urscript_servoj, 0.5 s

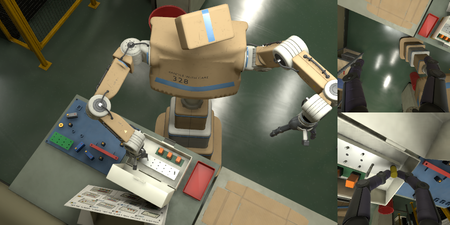R joints 91 27 -116 92 -70 4 -116, 369 -258 95, -11 -6 -99, 2 -100 6, 8, tips 0 -13 145, 0 12 146. L joints 155 2 141 70 85 76 -42, 378 374 517, 0 0 -100, 0 -100 0, 126, tips 0 75 146, 0 -74 147. Torso joints 651. Base. Camera 882 -37 1718, -43 -5 -90, -8 100 -1
servoj([1.5840, 0.4626, -2.0202, 1.5992, -1.2292, 0.0673, -2.0272]) # right
rq_move(238) # right
set_thumb([0.000, -0.013, 0.145]) # right
set_index([0.000, 0.012, 0.146]) # right
servoj([2.7019, 0.0425, 2.4602, 1.2161, 1.4835, 1.3260, -0.7344]) # left
rq_move(0) # left
set_thumb([0.000, 0.075, 0.146]) # left
set_index([0.000, -0.074, 0.147]) # left
set_torso([0.651])
set_base([0.000, 0.000, 0.0000])

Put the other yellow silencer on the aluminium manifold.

servoj([1.5746, 0.4597, -2.0239, 1.5897, -1.2223, 0.0626, -2.0321]) # right
rq_move(255) # right
set_thumb([0.000, 0.012, 0.132]) # right
set_index([0.000, -0.026, 0.120]) # right
servoj([2.7017, 0.0430, 2.4613, 1.2156, 1.4829, 1.3267, -0.7339]) # left
set_base([0.000, 0.000, -0.0001])
